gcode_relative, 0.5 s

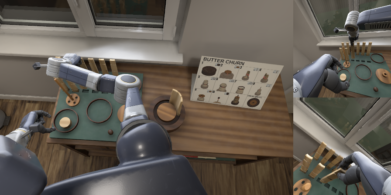R 660 -99 270, 1 0 -100, 88 -48 0, 5, tips 14 36 124, 24 55 126, 6 57 125, -10 42 56, -22 41 52. L 399 62 366, 0 -42 -91, -100 0 0, 29, tips 15 -16 124, 15 -77 126, 6 -43 74, -10 -40 66, -21 -39 59. Base. Camera 9 -177 1195, 34 -18 -92, -46 -89 0

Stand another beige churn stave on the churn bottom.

T1 G91 G1 X-50.4 Y-65.5 Z20.1 A0.0 B0.1 C33.0 S0.0
T2 G91 G1 X-0.3 Y-1.1 Z0.1 A0.0 B0.0 C0.0 S29.0
